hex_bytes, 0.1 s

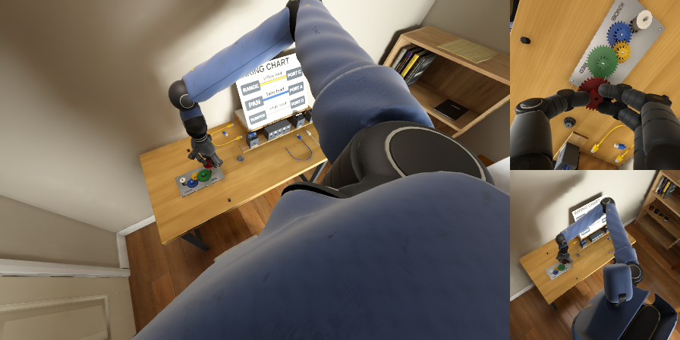R -219 694 476, -2 100 2, -86 -3 51, 10, tips 0 -18 158, 15 14 160, -15 14 160. Base. Camera 793, 0 85 53, 100 0 0

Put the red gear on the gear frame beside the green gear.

81181482F805803816FFF800800800800800800800800800800800800
